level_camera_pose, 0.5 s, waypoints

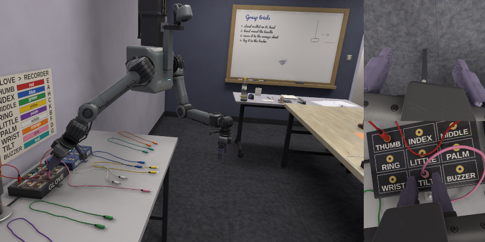R -517 540 1067, -56 82 6, 10 -1 99, 23. L 290 690 1619, 0 100 0, -41 0 -91, 94. Base. Camera 1436, 1 29 96, 100 -5 0
R371635517444582506510499599023 L573673655500600500459500409094 B500500500

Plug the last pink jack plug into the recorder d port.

R388617516468595504511500599026
